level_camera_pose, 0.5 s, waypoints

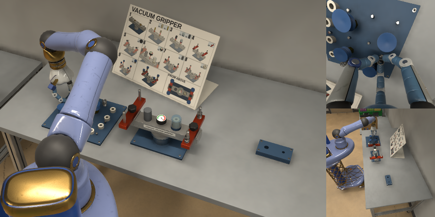R -353 1093 1221, 13 99 -11, -76 17 63, 12, tips 0 -13 146, 12 7 146, -13 8 146. Base. Camera 1145, 1 68 73, 100 -1 0
R412773555513599489424517563012t500500500i500500500m500500500 B500500500

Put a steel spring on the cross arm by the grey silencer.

R416754555513599491422516560000t500508496i490495494m511494494
